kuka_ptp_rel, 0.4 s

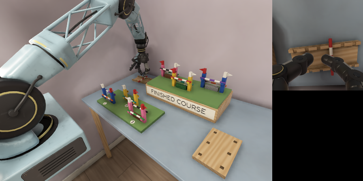R joints -8 62 26 67 -25 57 -52, 845 322 99, -2 4 -100, 5 100 4, 15, tips 0 -20 176, 30 125 157, 0 18 178, -30 121 160. Torso joints 500. Base. Camera 114 -432 544, 56 66 -50, 72 -69 -12

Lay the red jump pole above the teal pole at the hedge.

PTP_REL {A1 -3.73, A2 8.19, A3 1.04, A4 -13.63, A5 -1.57, A6 5.48, A7 -8.52}
GRIP(15.0)
